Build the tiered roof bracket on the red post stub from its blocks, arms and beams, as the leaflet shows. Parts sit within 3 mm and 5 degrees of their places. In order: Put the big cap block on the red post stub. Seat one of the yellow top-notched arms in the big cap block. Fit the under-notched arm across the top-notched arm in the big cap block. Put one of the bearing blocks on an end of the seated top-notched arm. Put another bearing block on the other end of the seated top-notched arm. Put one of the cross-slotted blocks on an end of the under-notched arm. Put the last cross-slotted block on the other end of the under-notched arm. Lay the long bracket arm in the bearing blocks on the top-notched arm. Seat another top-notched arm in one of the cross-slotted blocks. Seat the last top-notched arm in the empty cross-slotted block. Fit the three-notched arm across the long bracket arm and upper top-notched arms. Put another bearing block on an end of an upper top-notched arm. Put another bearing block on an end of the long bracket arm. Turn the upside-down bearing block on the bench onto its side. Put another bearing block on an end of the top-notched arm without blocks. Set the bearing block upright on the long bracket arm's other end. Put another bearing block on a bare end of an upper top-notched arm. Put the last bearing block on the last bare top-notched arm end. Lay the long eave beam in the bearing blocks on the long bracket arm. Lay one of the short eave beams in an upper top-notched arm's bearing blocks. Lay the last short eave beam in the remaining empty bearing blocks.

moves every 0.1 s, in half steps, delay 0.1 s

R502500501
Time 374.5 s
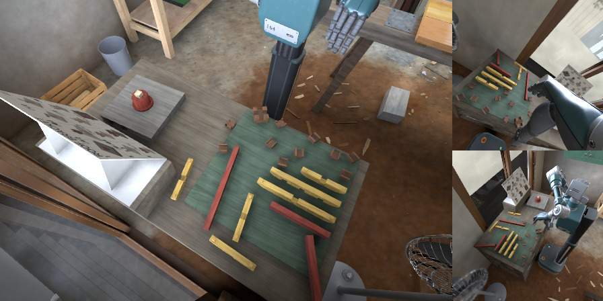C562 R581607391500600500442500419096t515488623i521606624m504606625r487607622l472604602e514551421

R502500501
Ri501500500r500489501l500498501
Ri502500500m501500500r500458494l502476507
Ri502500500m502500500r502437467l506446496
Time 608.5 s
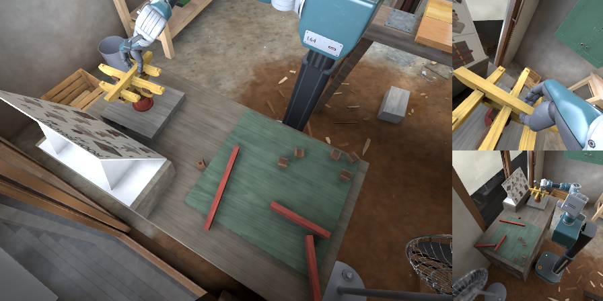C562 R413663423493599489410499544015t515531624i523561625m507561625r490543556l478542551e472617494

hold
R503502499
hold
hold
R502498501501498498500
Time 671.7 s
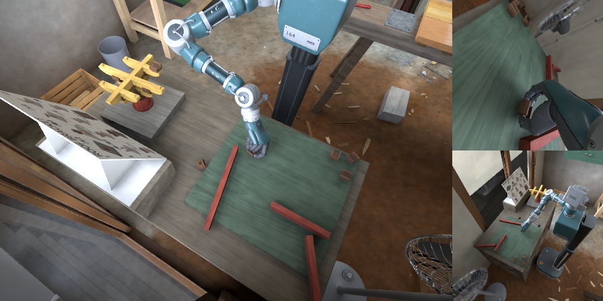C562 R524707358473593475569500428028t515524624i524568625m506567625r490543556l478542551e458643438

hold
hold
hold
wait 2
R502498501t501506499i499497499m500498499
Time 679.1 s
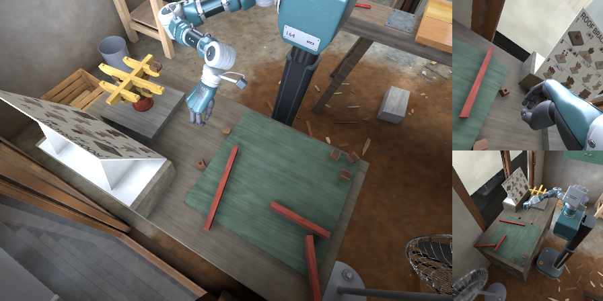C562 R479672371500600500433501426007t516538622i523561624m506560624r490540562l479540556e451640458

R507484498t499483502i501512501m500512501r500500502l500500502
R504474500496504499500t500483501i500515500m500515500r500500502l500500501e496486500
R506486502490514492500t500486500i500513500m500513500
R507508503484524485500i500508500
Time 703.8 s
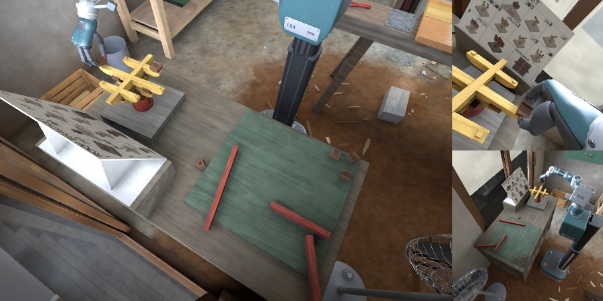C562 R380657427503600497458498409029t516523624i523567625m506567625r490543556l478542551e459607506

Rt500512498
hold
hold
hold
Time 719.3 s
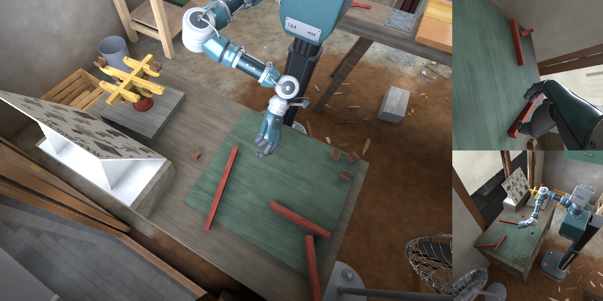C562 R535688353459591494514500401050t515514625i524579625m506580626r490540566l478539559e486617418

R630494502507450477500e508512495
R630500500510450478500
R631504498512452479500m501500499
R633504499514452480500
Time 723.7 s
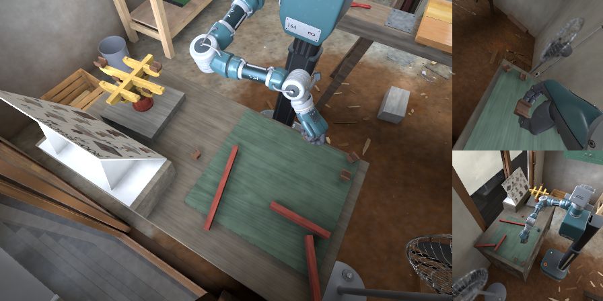C562 R565681361500600499570499428030t515525624i524569625m506570625r490541557l478541552e481637427

R380460536504524501500e415476600
R380460534502524501500r499501499e424474606
R379460531501524503500
R377460531503524503500
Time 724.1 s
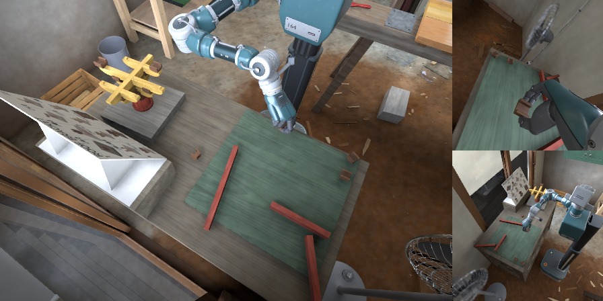C562 R538671368500600499556499417030t515525624i524569625m506570625r490542556l478542551e465631447

R375462532504524501500
R374464534502526501500
R374466534502526501500
R376468534502526501500e483482590
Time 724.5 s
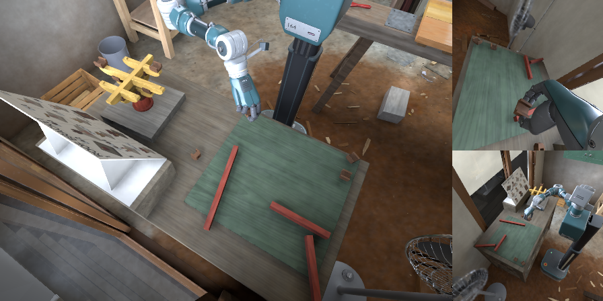C562 R510663375500600500539500408030t515525624i524569625m506570625r489542556l478542551e457625470

R376468534502526501500e490480577
R377470532501526503500
R377474531502524501500
R377478531500524500500
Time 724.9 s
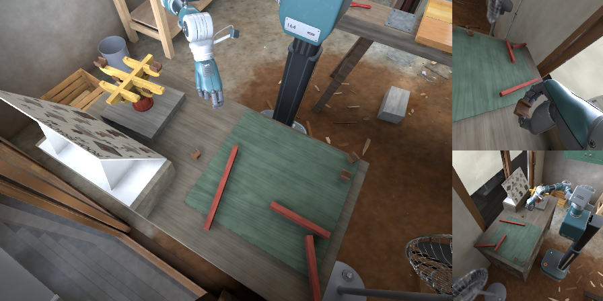C562 R482656382500600500521500402030t515525624i524569625m506570625r489542556l478542551e456620488

R377480531500526500500
R377484531502526501500
R374484527501526503500e500500496
R372486527499526502500e497498480
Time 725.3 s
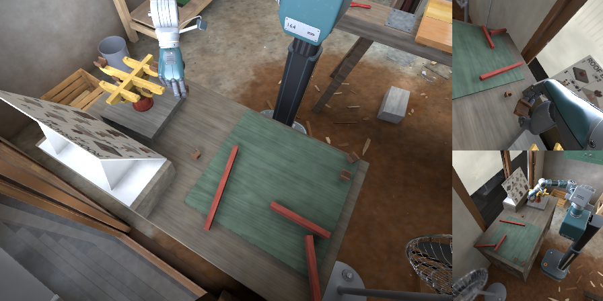C562 R454652389501600501502501400030t515525624i524569625m506570625r489542556l478542551e457619498

R373486531499526502500
R378488533500526500500
R384488535499526502500
R388488530501524503500
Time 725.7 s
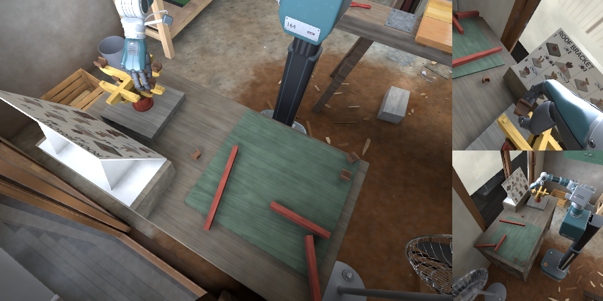C562 R426650395501600500483500401030t515525624i524569625m506570625r489542556l478542551e457617501

R389488527501522503500
R395490518499518504500
R408492512498514506500e487496393
R439496503500508506500
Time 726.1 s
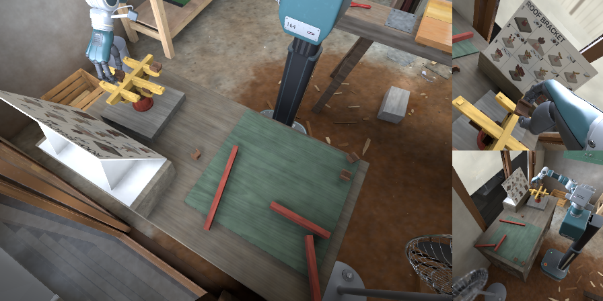C562 R398649402501600500465500406030t515525624i524569625m506570625r489542556l478542551e456616494

R474496490500500506500
R513510477
R540518468
R552512464
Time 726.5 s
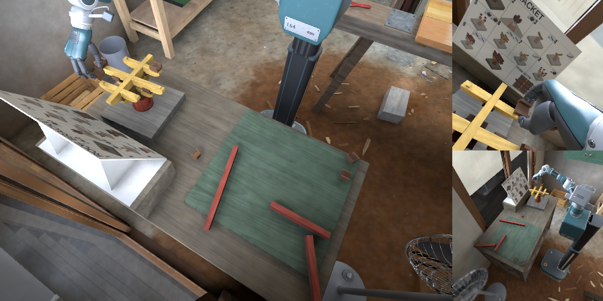C562 R384653406502600501456501410030t515525624i524569625m506570625r489542556l478542551e456617491

R553498460
hold
R554484458
hold
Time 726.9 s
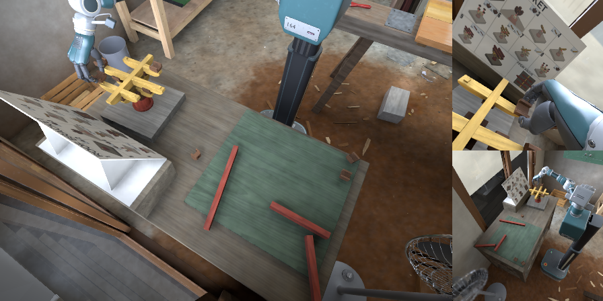C562 R384656407501600501455501411030t515525624i524569625m506570625r489542556l478542551e456618491

hold
hold
R556486459496486509500
R553488460496490511500
R553490462496488509500
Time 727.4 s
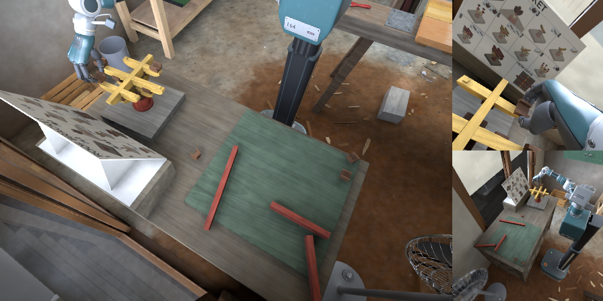C562 R384656406500600500454500411030t515525624i524569625m506570625r489542556l478542551e456618493

R552492464
R552492464
hold
hold
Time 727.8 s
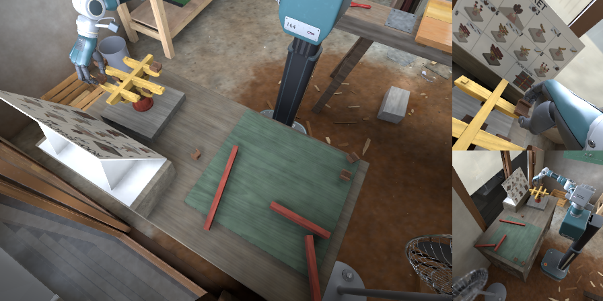C562 R384657406498600499452499412030t515525624i524569625m506570625r489542556l478542551e456619493

hold
hold
R552484464
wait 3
R549486467499484504500
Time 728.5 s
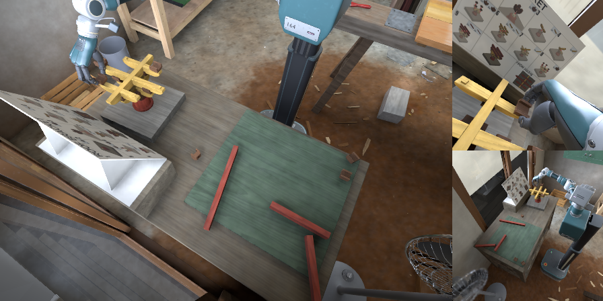C562 R384657406499600499452499412030t515525624i524569625m506570625r489542556l478542551e456619493

R550486470
R551488468
R551490466
R551492466
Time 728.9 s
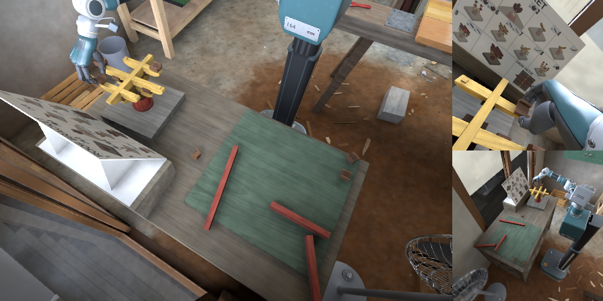C562 R384658406499600499452499412030t515525624i524569625m506570625r489542556l478542551e456619494

R551494466
Rt502511498i498493499r500501500
hold
hold
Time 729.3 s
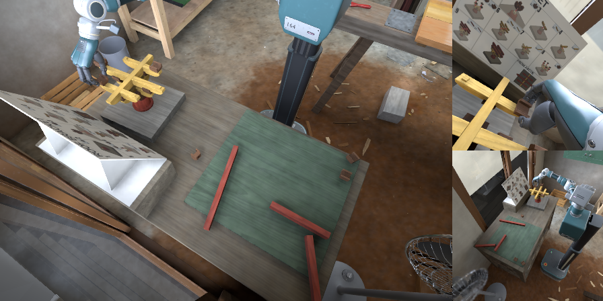C562 R384659406499600499452499412030t515524624i523569626m506569625r490543556l478542551e456619494

hold
hold
R550486463t501506499i500497499m500498500
R548488463t499500500i501500500m500499500
Rt500499500i500501500m500501500
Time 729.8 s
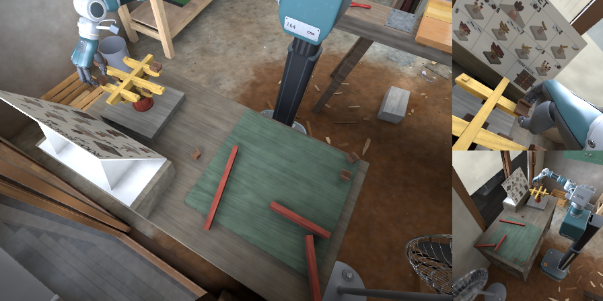C562 R384659406499600499452499412031t515524624i523569626m506570625r490543556l478542551e456619493

R551484466t500498500i499502500m500502500
Rt500498500i499503500m500503500
R551476466t500498500i500503500m500503500
R550454463t500492500i500509500m500508500r500498503l500499503
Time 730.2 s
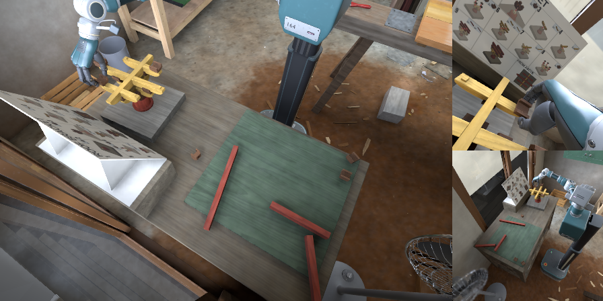C562 R384659406499600499452499412036t515521624i523572626m506573625r490543556l478542551e456619494

R553432462t500492500i501509500r500497504
R564434460499486504500i501506500r500498507l501498506
R579452455497488501500m500502500l501499503
R601476442496492499500r500500504e495498440
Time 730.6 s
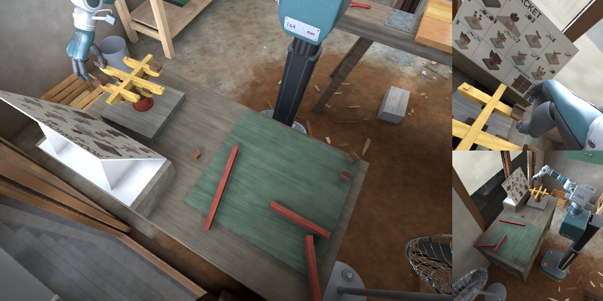C562 R388650405501600499451499413051t515514624i524580626m506580625r490540563l478540556e456617493

R623492429496496494500l500500502
R636502423495498492500r500500502
R637514426493500491500
R632526428493502491500l500500502
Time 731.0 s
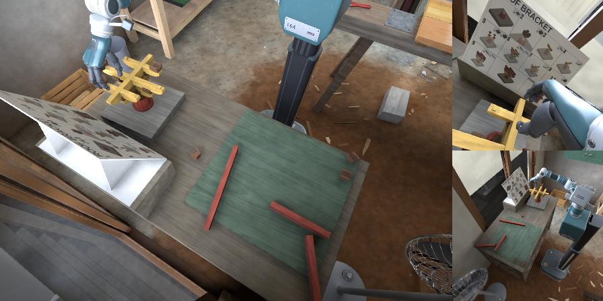C562 R408651392507600495446499416052t515513624i524580626m506580625r490540565l478539558e456617494

R625534434493502489500r500500501
R620546438494504487500l501500501
R612556440493504489500e498530431
R605566443493506489500
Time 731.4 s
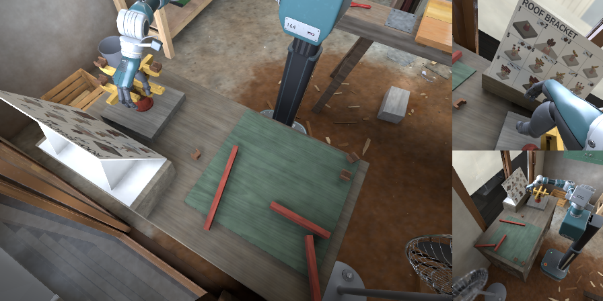C562 R431661378515598489443500418052t515513624i524580626m506580625r490540566l479539559e456621490

R599570448493506491500
R596576451495506492500
R592580454495506492500
R590584455495506490500
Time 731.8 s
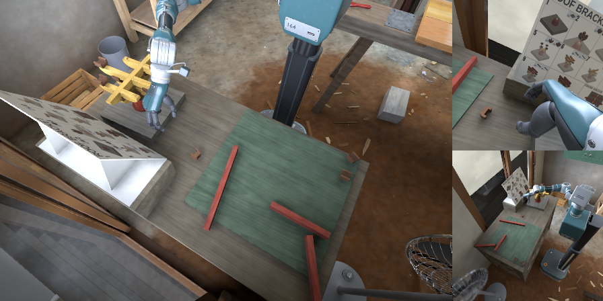C562 R451677367521597484439500421052t515513624i524580626m506580625r490540566l479539559e457629482

R587582456495506492500e517554425
R575574464496506494500e520548431
R560566471498504495500
R534560483
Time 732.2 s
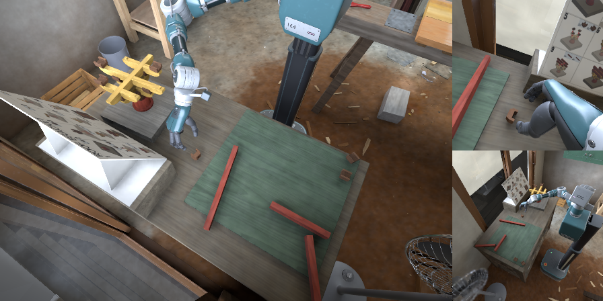C562 R466692358525595480436501423052t515513624i524580626m506580625r490540566l479539559e460638473

R515550495
R506530502500500500500
hold
hold
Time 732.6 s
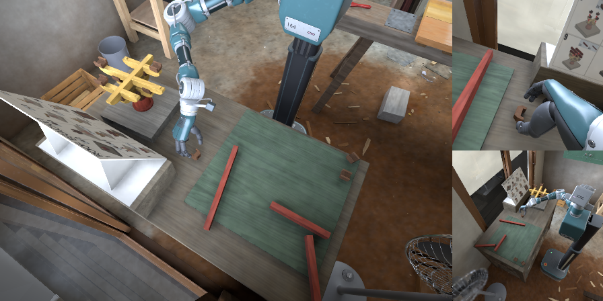C562 R467699357526594479435501424052t515513624i524580626m506580625r490540566l479539559e461642472

hold
hold
R507502503
hold
R507504505
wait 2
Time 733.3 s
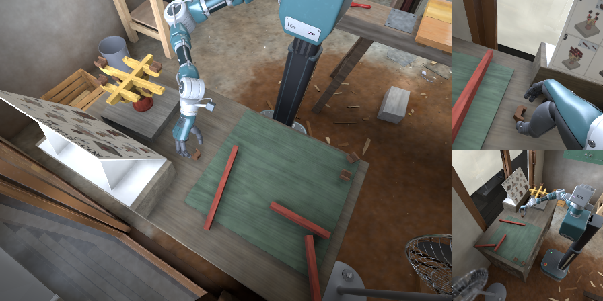C562 R467699357526594479435501424052t515513624i524580626m506580625r490540566l479539559e461642472

hold
R507526503498500495500
R509548504495498492500
R509558504497498492500
R507548503
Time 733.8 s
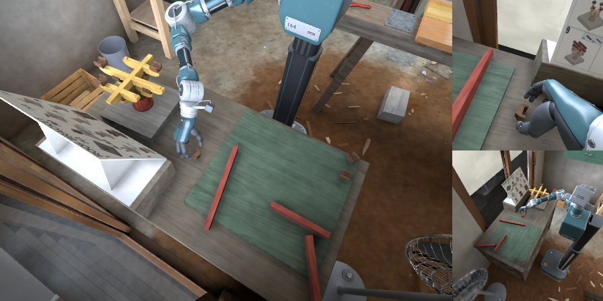C562 R468705357529593477436501423052t515513624i524580626m506580625r490540566l479539559e462646473

R509530504501500498500
R509512504500500500500
hold
hold
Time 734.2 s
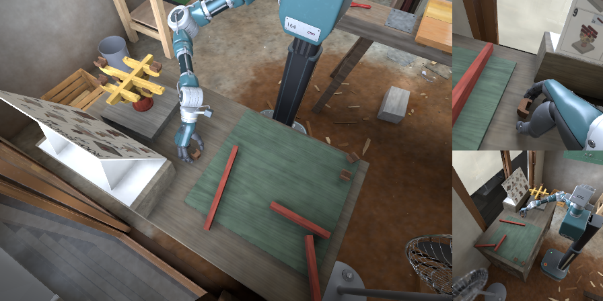C562 R468710357530592476436501423052t515513624i524580626m506580625r490540566l479539559e463648472

Rt500503500i500497499m500497500
Rt500509500i500491499m500492500
Rt500512500i500488500m500488500
Rt500511500i500488500m500488500
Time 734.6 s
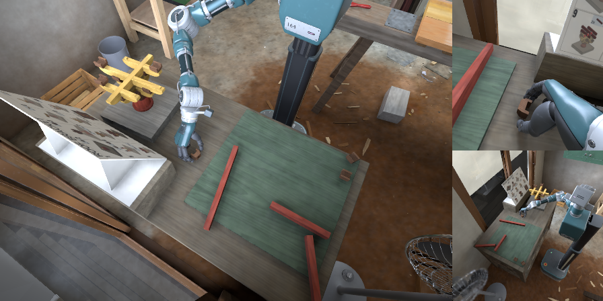C562 R468710356530592476436501423037t515521625i524572625m506573625r490540566l479539559e463648472

Rt500501500i499500500m500499500
Rt500505499i499499499m500499499r500500499l500500499
Rt501510497i499498499m500497498r500500497l500500497
Rt501511497i500495499m500495498
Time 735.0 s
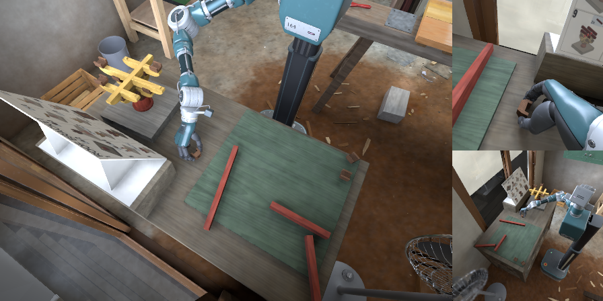C562 R468710356530592476436501423030t515524624i523570625m506570625r490540565l479540558e463648472

R509500505t501511498i500493499m500493499r500500497l501500497
R507480505m499493498r500500497l501501498
R507462505502500501500t500510498l501501498e496480471
R506464502506500507500i499495499m500495498r500500497l500500498
